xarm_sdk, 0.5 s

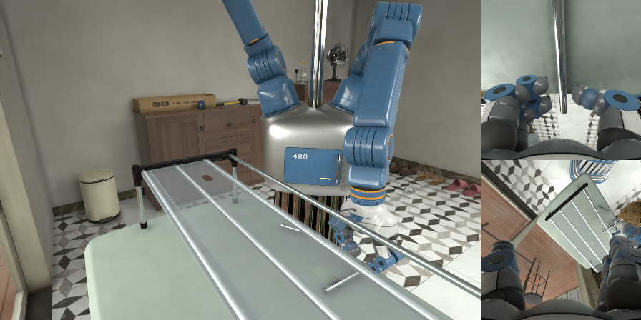R 458 -337 1323, 0 0 -100, 0 100 0, 115, tips 0 -72 116, 15 70 117, -15 70 117. L 587 102 784, 8 8 -99, -71 -70 -11, 25, tips 0 25 107, 15 -23 109, -15 -23 109. Camera 1096 -23 1141, -92 -22 -32, -23 97 -2
right.set_servo_cartesian([458.2, -336.7, 1322.9, -180.0, 0.0, 180.0])
right.set_gripper_position(850)
right.move_thumb(0.0, -71.6, 115.8)
right.move_index(15.3, 70.5, 117.4)
right.move_middle(-15.3, 70.4, 117.4)
left.set_servo_cartesian([587.2, 101.5, 783.9, -173.7, -0.1, -45.4])
left.set_gripper_position(186)
left.move_thumb(0.0, 24.6, 107.2)
left.move_index(15.2, -23.1, 108.9)
left.move_middle(-15.2, -23.1, 108.9)

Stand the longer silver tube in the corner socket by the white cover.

right.set_servo_cartesian([458.3, -336.7, 1322.9, -180.0, 0.0, 180.0])
right.move_index(15.3, 70.4, 117.4)
left.set_servo_cartesian([591.8, 95.6, 758.9, -173.6, -0.2, -45.4])
left.set_gripper_position(172)
left.move_thumb(0.0, 24.3, 107.7)
left.move_index(15.2, -22.0, 108.9)
left.move_middle(-15.2, -22.0, 108.9)
